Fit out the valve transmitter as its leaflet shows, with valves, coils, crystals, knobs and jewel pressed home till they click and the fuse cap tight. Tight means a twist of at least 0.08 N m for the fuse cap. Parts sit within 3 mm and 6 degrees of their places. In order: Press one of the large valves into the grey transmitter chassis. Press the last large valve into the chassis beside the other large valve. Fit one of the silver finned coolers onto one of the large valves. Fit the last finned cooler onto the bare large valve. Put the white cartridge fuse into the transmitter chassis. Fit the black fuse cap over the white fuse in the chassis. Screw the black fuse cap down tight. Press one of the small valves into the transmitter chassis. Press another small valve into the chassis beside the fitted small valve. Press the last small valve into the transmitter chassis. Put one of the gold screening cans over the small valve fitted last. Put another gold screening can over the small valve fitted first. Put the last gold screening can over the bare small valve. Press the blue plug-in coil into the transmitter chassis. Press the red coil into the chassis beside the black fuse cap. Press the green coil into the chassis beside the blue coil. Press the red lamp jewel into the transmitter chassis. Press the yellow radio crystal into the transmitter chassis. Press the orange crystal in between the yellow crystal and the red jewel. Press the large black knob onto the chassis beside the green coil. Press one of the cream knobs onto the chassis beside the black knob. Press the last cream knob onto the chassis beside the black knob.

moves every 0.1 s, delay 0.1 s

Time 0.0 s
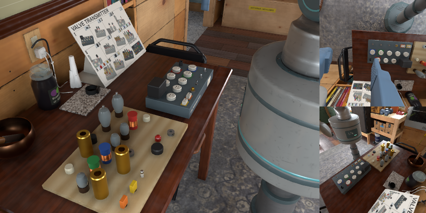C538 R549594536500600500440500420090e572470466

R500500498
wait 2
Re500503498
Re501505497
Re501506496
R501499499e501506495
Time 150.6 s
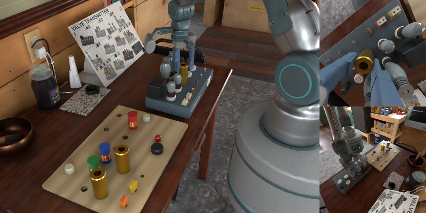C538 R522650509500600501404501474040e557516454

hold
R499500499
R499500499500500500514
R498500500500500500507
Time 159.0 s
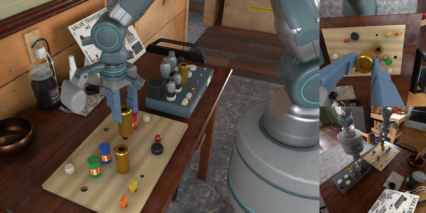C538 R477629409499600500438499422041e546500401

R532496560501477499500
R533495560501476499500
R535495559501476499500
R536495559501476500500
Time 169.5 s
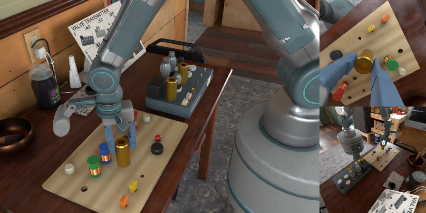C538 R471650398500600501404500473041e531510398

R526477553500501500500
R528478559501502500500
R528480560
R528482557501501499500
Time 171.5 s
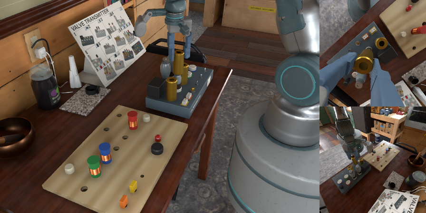C538 R516628494500600501402500481041e561503437

hold
R500501500
R501503501
R501507500
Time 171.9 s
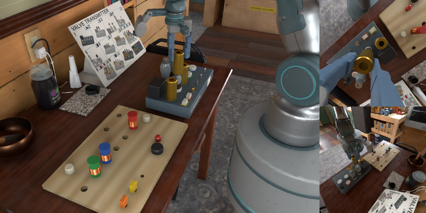C538 R516628494499600501402500481041e561503437

R501511499
R501515499
R501517500
R500518499
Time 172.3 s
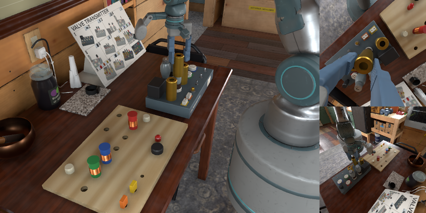C538 R516633494500600500402500481041e559505440

R500519499
R499520499
R499520500
R500517499
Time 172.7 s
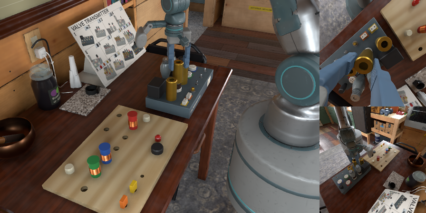C538 R516641494500600500402500481041e556509443

R501514499
R501511499
R501509499
R501510499
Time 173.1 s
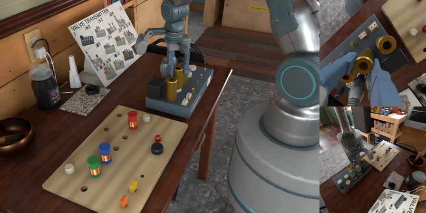C538 R516646494499600501402500481041e554511446

R501512498
R500509499
R500504499
hold
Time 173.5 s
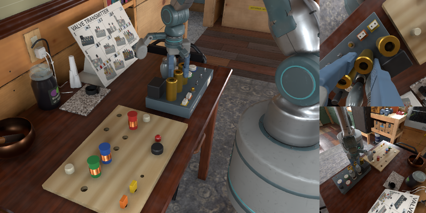C538 R516650494500600501402500481041e553512447

R501502499500500501500
hold
hold
R500502499
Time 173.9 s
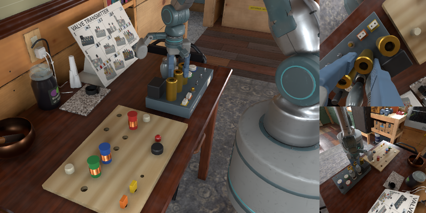C538 R516650494499600501402499481041e553512447

R499501500500500500514
R499501500500500500506
hold
hold
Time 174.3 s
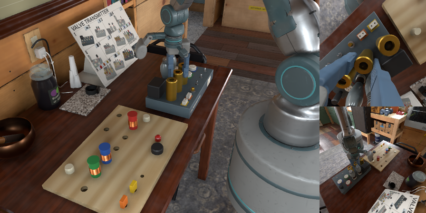C538 R515650494500600500402500481047e553513447

R501498499500500501500
R502485499
R500470497
R493458487
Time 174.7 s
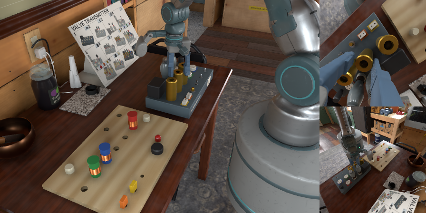C538 R516644494499600500402499482047e556509444

R484458473
R472474458500501500500
R464495447500502500496
R461510443
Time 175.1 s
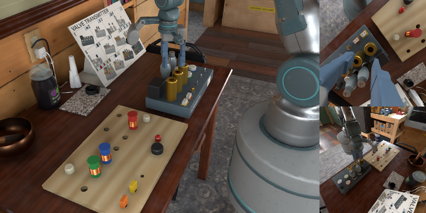C538 R505632479499600501401499483047e556503432

R462515444500501500500
R464516445499501500500
R466516444499502500500
R465516444
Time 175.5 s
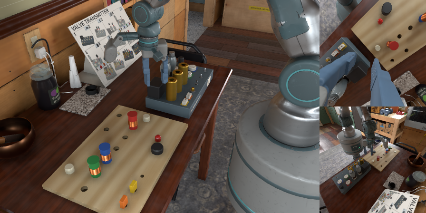C538 R490638457500600501401500485043e546505424

R464516444499501501500
R464515443499502501500
R464514443
R463515443499501501500
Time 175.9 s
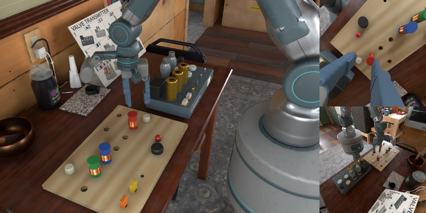C538 R475644434500600501401500487043e535509414

R463516445499501500500
R464518447499502500500
R467520449
R475522460499501501500
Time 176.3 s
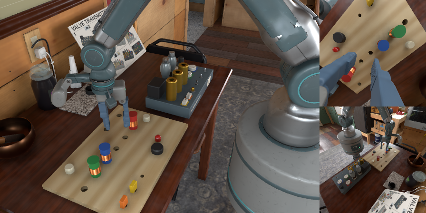C538 R460651412501600501401501489043e524517404

R483520472
R492513487
hold
R501501500
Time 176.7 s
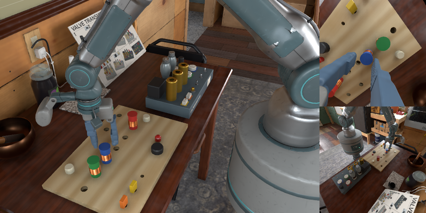C538 R455656405501600501401501490043e519522400

hold
hold
R500504499500501501500
R500508498
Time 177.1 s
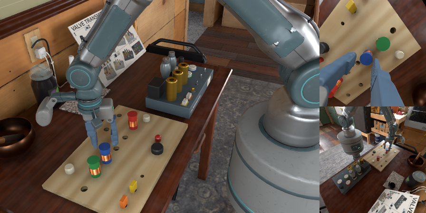C538 R455656405500600500400500490043e519522400

R501513498
R500515500
R500514501
R501512501
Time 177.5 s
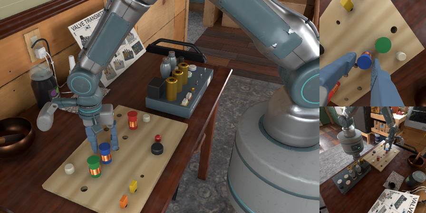C538 R454662404500600500400500491043e516525400

R503508500
R504504500
hold
hold
